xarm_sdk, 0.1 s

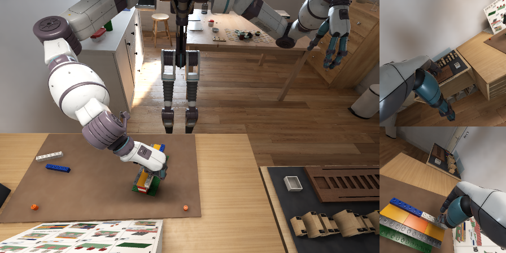R 816 -122 130, 0 0 -100, 32 95 0, 0, tips 22 45 152, 24 72 154, 9 54 92. L 455 544 412, 0 0 -100, -100 0 0, 119, tips 21 13 152, 30 -130 154, 6 -130 154. Base. Camera 1140 -51 748, -66 9 -74, 6 100 6
right.set_servo_cartesian([815.9, -121.8, 130.3, 179.7, -0.1, 161.5])
right.set_gripper_position(0)
right.move_thumb(21.8, 45.4, 152.3)
right.move_index(24.2, 72.1, 154.0)
right.move_middle(8.9, 54.2, 91.9)
left.set_servo_cartesian([454.5, 544.4, 412.3, -180.0, -0.1, -90.1])
left.set_gripper_position(850)
left.move_thumb(21.4, 13.5, 151.9)
left.move_index(29.9, -129.6, 153.6)
left.move_middle(5.7, -130.1, 154.5)
base.move(0.0, 0.0, 0.0)

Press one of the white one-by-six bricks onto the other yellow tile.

right.set_servo_cartesian([815.9, -121.9, 126.2, 179.7, -0.1, 161.5])
right.set_gripper_position(16)
right.move_thumb(21.8, 41.5, 153.3)
right.move_index(23.2, 74.2, 154.6)
right.move_middle(8.9, 54.2, 93.3)
base.move(0.1, 0.0, 0.0)
